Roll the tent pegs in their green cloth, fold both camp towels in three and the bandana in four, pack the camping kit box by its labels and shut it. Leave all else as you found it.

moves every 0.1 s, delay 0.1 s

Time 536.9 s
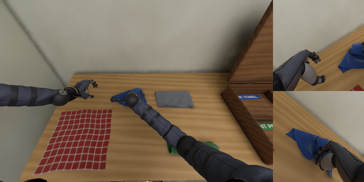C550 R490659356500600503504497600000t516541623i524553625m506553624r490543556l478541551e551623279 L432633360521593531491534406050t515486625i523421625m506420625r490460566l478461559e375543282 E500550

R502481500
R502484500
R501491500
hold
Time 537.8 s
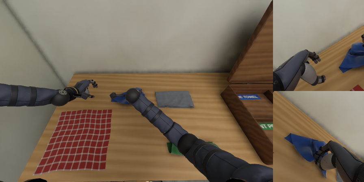C550 R492648357500600506500494600000t516542623i524553625m506553624r490543556l478541551e555622280 L432633360521593531491534406050t515486625i523421625m506420625r490460566l478461559e375543282 E500550

R510466503508491501500
R510467503507491501500
R509467503507492501500e525489512
R508467503508492501500e530484516
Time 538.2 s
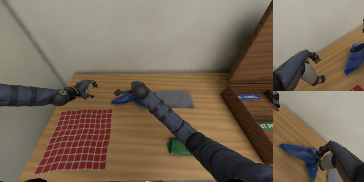C550 R496633359497598517487483598000t516541623i524553625m506553624r490543556l478541551e564619283 L432633360521593531491534406050t515486625i523421625m506420625r490460566l478461559e375543282 E500550

R509466503508491500500e524487511
R510466502507491498500e514493506
R510465501507491496500e511492507
R510464500507491495500
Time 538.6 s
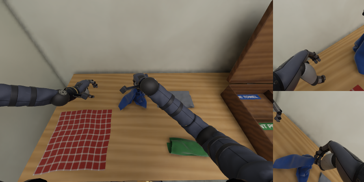C550 R500618360495596528474471592000t516541623i524553625m506553624r490543556l478541551e571615287 L432633360521593531491534406050t515486625i523421625m506420625r490460566l478461559e375543282 E500550

R510464500507490495500
R510464500507490495500
R511464500507491495500
R511464500507491495500
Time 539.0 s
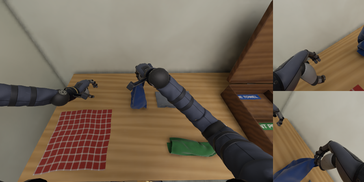C550 R504602361498592539458464583000t516542623i524553625m506553624r490543556l478541551e578608292 L432633360521593531491534406050t515486625i523421625m506420625r490460566l478461559e375543282 E500550

R510464501507491495500
R509464501507491495500
R509467500506491495500
R506480500504494497500
